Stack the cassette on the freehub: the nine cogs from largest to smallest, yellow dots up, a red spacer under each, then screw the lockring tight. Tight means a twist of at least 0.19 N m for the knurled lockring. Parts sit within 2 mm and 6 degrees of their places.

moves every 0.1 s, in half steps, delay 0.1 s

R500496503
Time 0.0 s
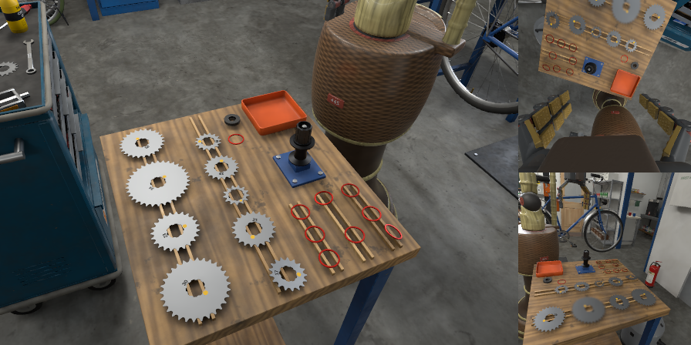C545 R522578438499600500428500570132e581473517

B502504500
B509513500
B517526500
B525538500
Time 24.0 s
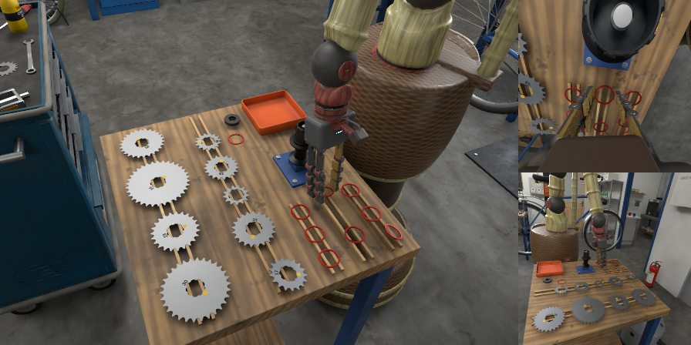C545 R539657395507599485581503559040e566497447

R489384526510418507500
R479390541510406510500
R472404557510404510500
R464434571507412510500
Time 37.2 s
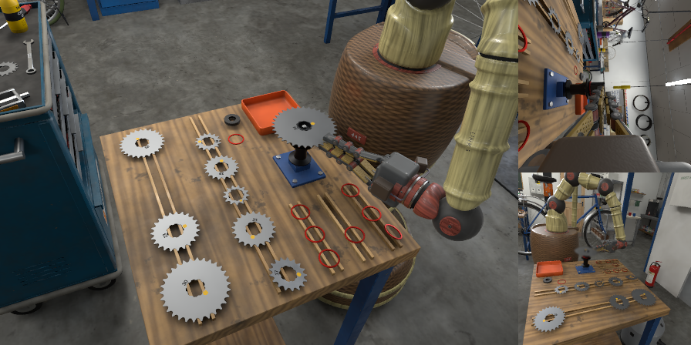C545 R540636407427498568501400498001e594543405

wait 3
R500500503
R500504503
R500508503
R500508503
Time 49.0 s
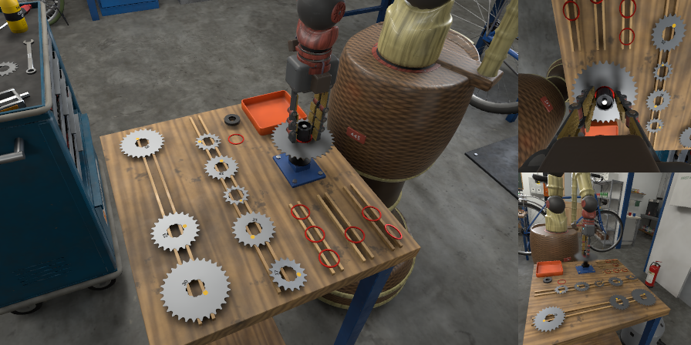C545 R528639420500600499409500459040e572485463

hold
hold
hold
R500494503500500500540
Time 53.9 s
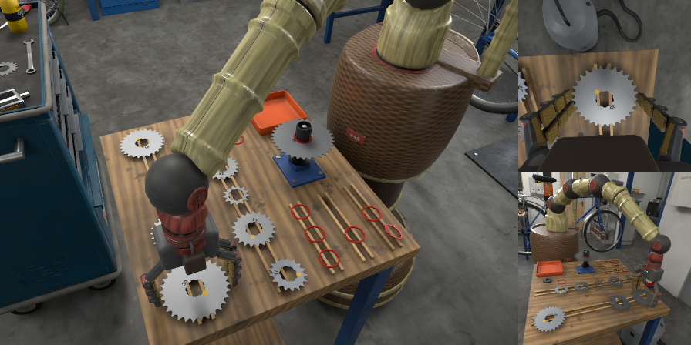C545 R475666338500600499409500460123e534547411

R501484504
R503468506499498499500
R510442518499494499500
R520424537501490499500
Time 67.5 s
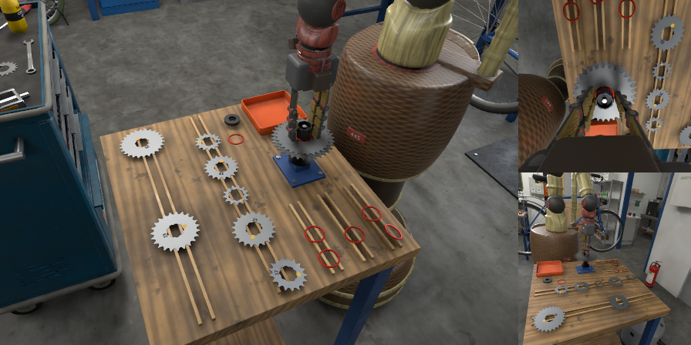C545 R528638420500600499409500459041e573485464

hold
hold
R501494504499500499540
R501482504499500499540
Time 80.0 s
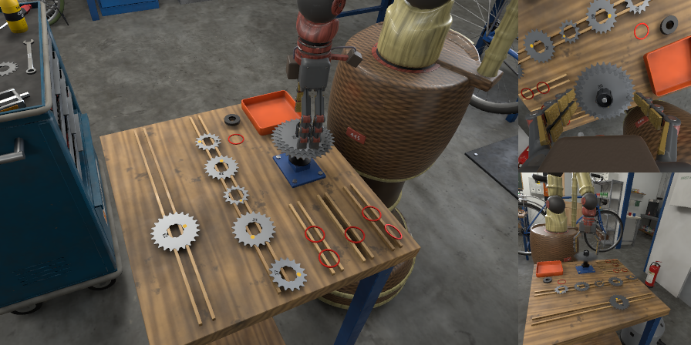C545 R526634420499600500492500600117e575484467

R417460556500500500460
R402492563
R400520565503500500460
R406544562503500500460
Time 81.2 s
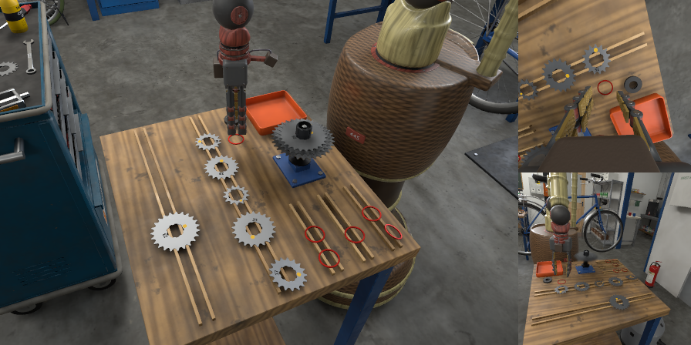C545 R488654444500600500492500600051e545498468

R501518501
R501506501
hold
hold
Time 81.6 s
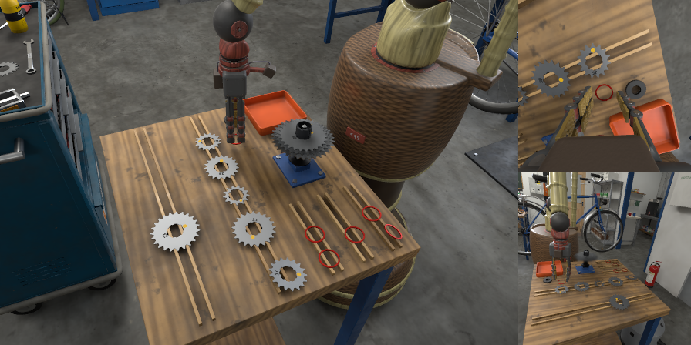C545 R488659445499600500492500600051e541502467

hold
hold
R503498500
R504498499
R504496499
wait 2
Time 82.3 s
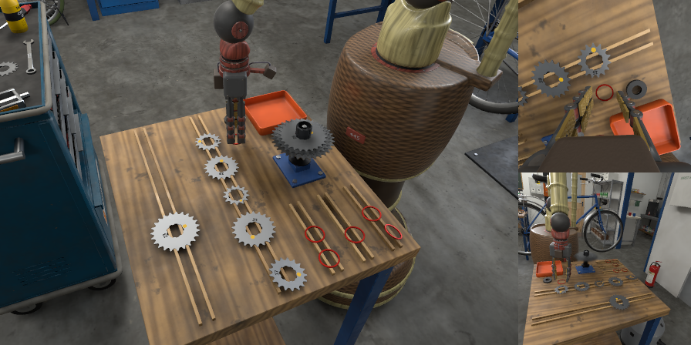C545 R488660445499600500492500600051e541502467

hold
R503500500
R503504500
R503508500
R503508500
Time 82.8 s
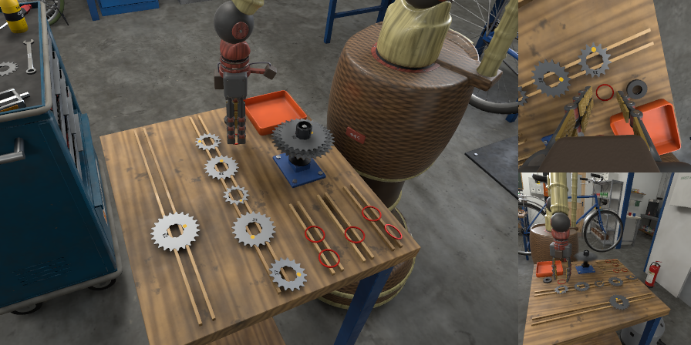C545 R488660444499600500492500600051e541502467

R503508500
R501508501
R501508501
R501506501
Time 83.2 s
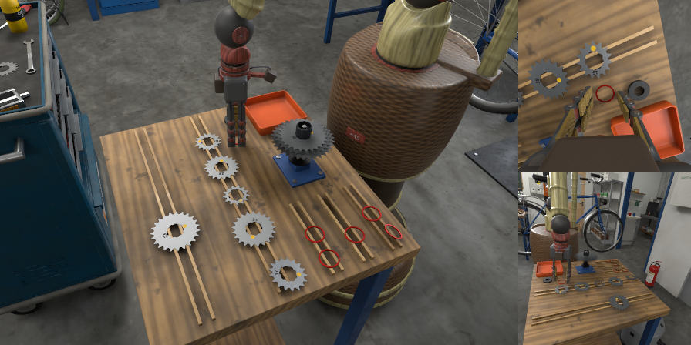C545 R488662444499600500492500600051e540503466

R503506500
R503508500
R503496500
hold
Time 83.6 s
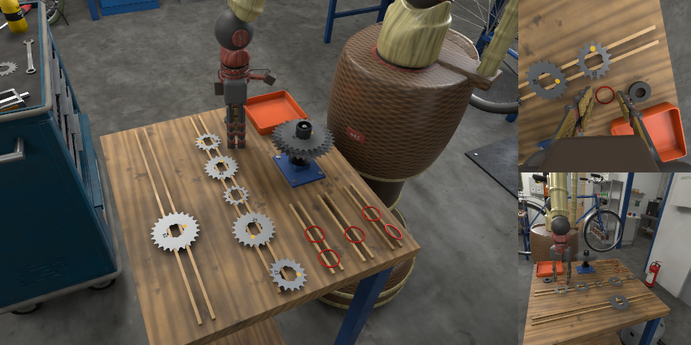C545 R488664444499600500492500600051e539504466

hold
hold
hold
hold
R503498503
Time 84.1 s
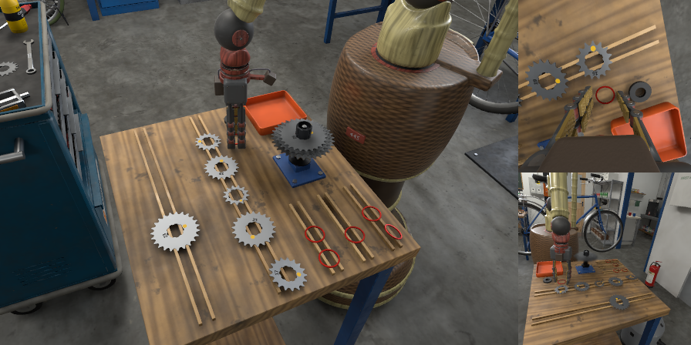C545 R488664444499600500492500600051e539504466

R503502503
R503506500501500499489
R503506500
R503508500
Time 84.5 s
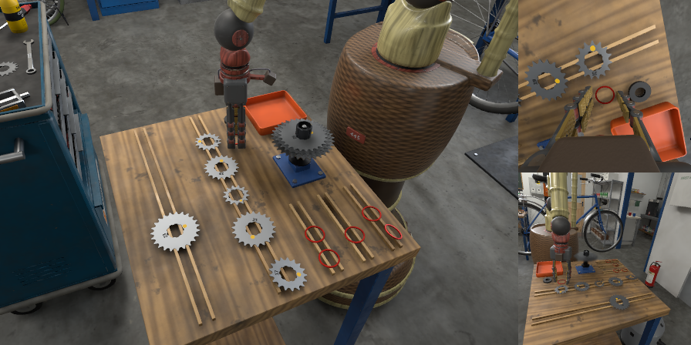C545 R488664444500600500492500600051e539504466

hold
hold
R503508503
hold
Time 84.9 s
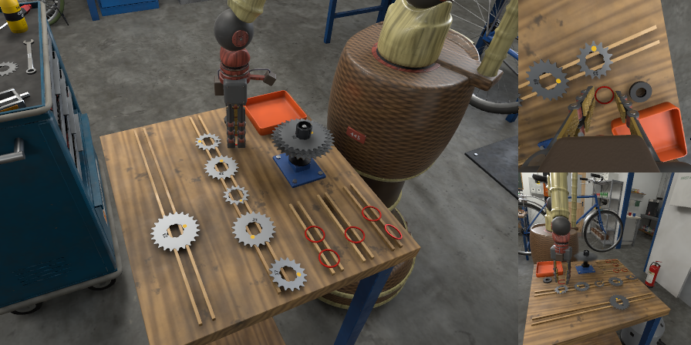C545 R488664444499600500492500600041e539504465

hold
R504506504
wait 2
R504492504
R504474504
R504446501501506501500
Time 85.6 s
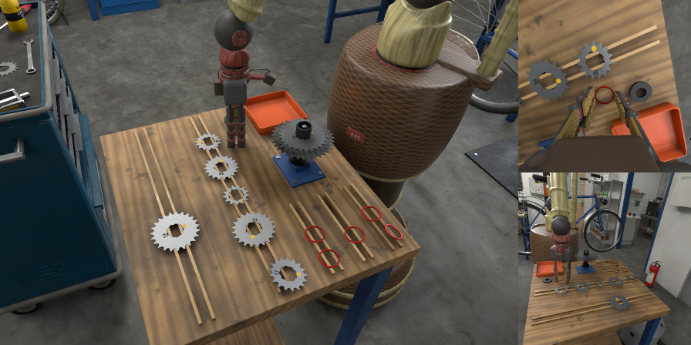C545 R489663444500600500492500600041e539504466

R510422496501510501500
R520406488500518500500
R532402481500524500500
R548406471500530500500
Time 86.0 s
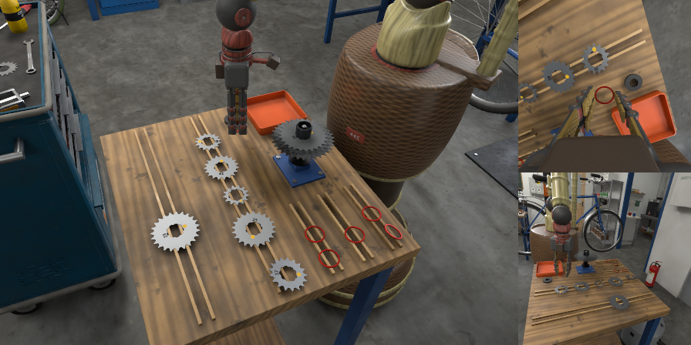C545 R490650444499600501499499600041e548496468

R563416461501534499500
R573430454500536497500
R577444450499536499500
R584460448499536499500
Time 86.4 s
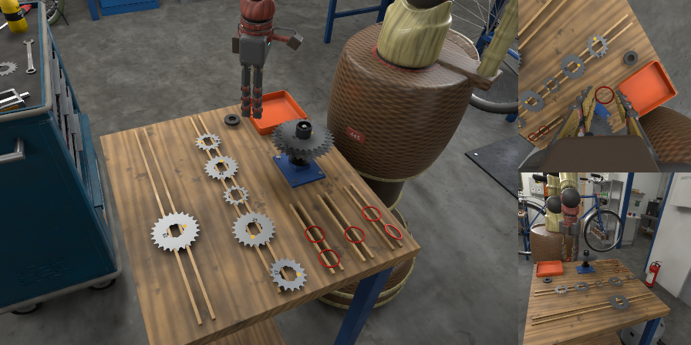C545 R501633436499600501522499598041e564486471

R586470450500532497500
R580484452500528497500
R570494457499522499500
R558504467499516499500
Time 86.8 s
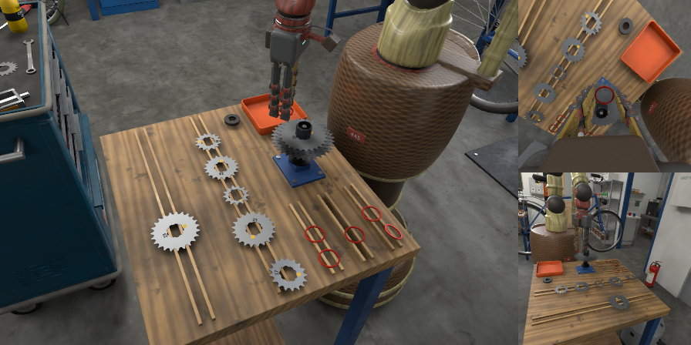C545 R518627426499600501543499590041e576482471

R542508477499510499500
R525510486
R513510493499502499500
R504506499499502499500
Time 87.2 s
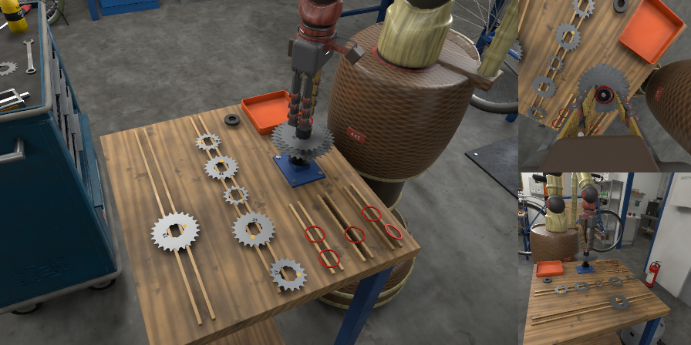C545 R527629420499600502550499586041e579482470

hold
R500496503499500499500
hold
hold
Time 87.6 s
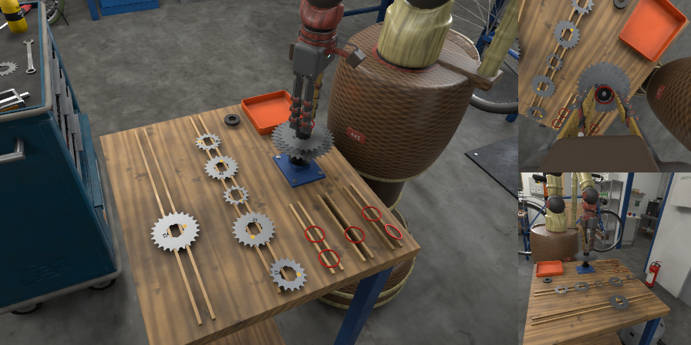C545 R527630420499600501551499586041e578482469

R501498501
hold
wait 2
R499500501
R497504503
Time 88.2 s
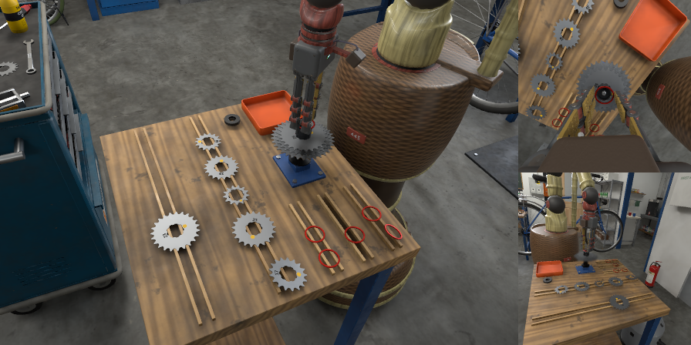C545 R528630420500600501551499586041e578482469

R497508503
R500510503
R501510504
R501508504
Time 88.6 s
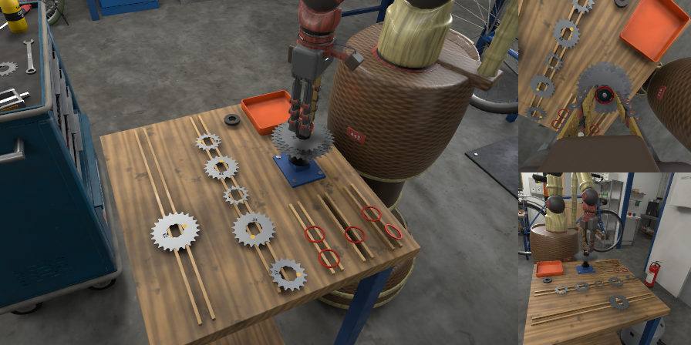C545 R527632419500600501551499586041e577483468

R500508503
R500508503
R500508503
R501508501
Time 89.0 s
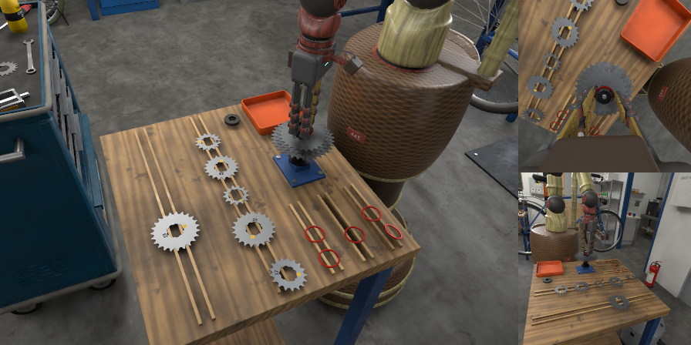C545 R527634420500600501551499586041e576484467

R501508501
R500508503
R500508503
R500510503
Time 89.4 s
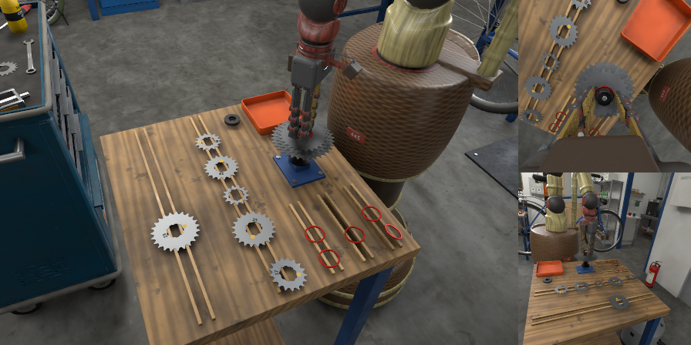C545 R527636420500600501551499586041e575485466

hold
R500502503
R500498503
hold
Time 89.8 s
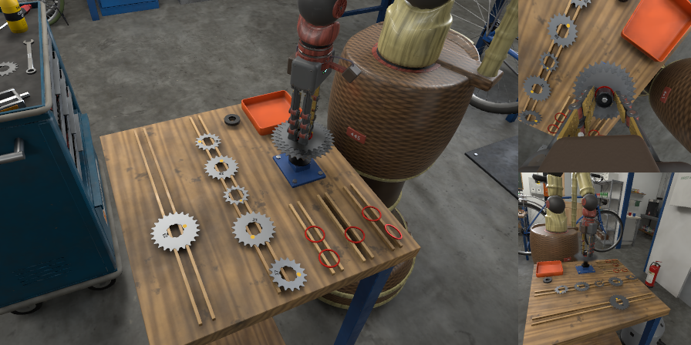C545 R527637419500600501551499586041e574485465

hold
hold
hold
hold
R501498504500500500508
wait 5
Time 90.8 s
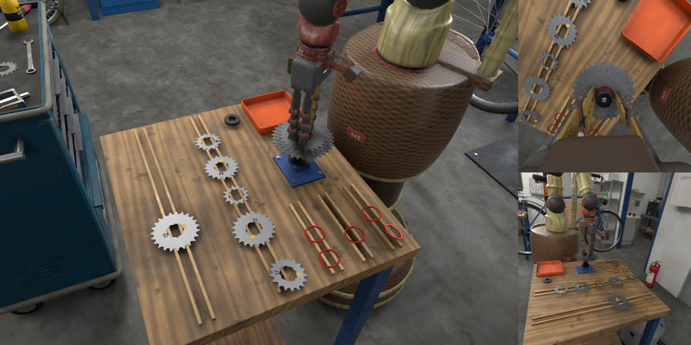C545 R527637420500600501551499586044e574485465

hold
hold
R499492501500500500540
R499480501500500500540
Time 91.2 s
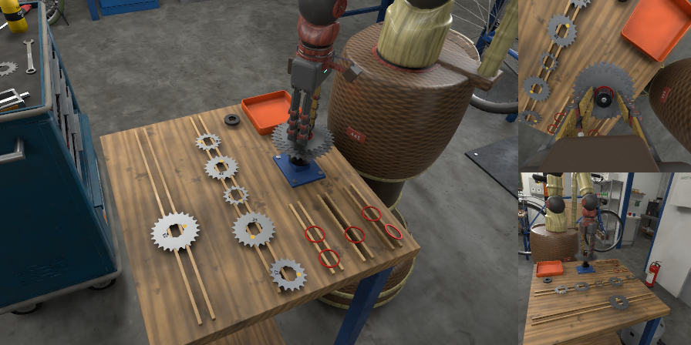C545 R527637420500600501551499586050e574485465

R496462499500502500540
R486438492500504500540
R466432478500508500540
R436454454500512500500
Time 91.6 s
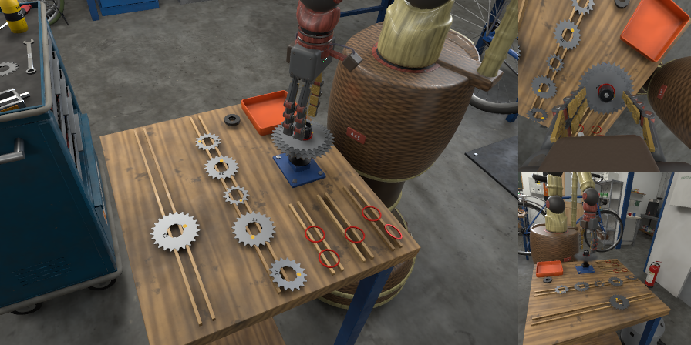C545 R525629418499600501552499585081e577483468

R414488436500516500500
R404512429500520500500
R406520430500524500500
R409526433499526501500
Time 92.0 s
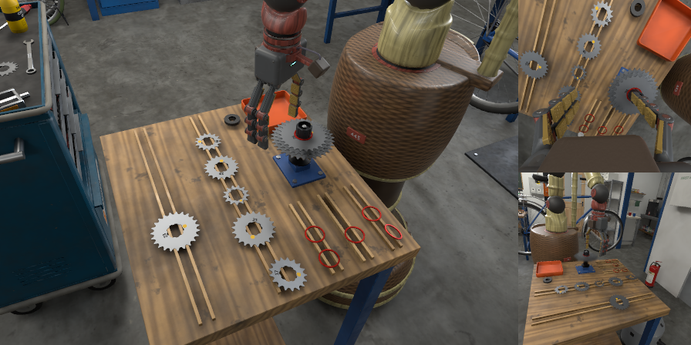C545 R508627405500600502563499578108e568486460

R410530435497526503500
R412534436497526503500
R412538436497526503500
R412542436499526501500
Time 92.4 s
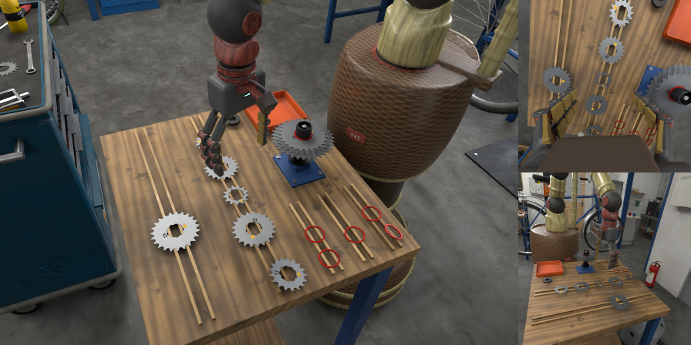C545 R490634391501600502576498565108e553497448

R413546437499526501500
R417552439497524503500
R422554443497522503500
R432554450497518503500
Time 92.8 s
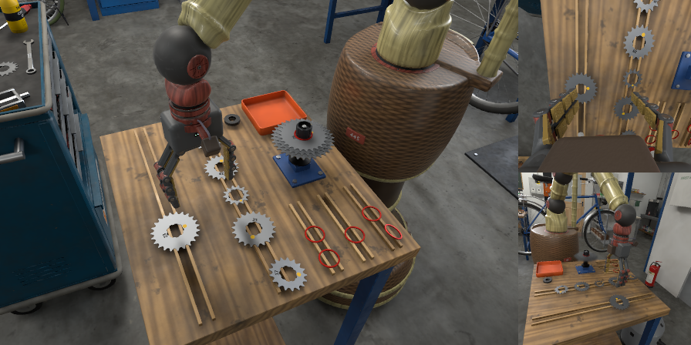C545 R472644378501600502586498551108e539513437

R444552460499514504500
R461548471499510504500
R474540480497506503500
R487528490497504503500
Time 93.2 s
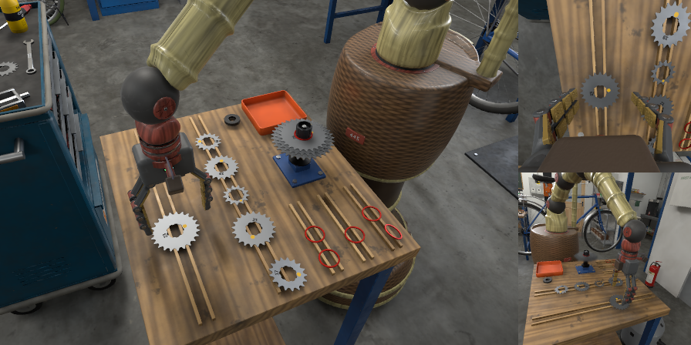C545 R462655370501600502591498542108e530528429

R494516497
hold
hold
hold
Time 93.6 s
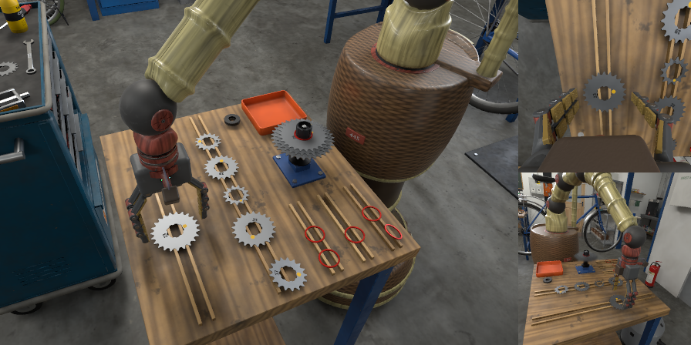C545 R461658369500600501591499541108e528532428

hold
hold
R501498504
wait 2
R500496503
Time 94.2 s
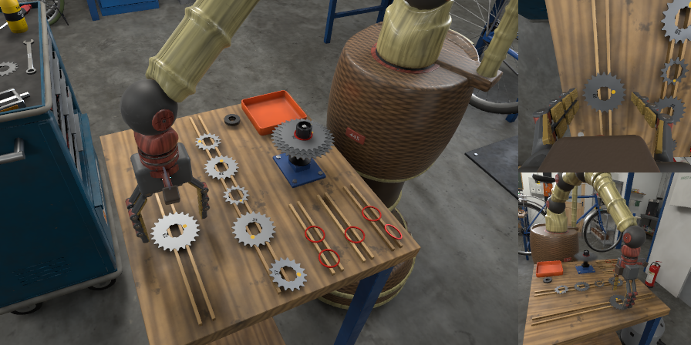C545 R461659370500600501591500541108e528532428

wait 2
R500504500
R500514500
R500520500
R500518503500502500482
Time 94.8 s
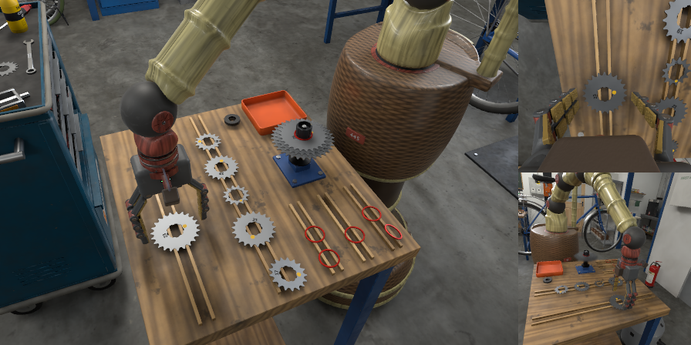C545 R460660370500600501591500541108e528533428

R500512503
R500506503
R501500501
hold
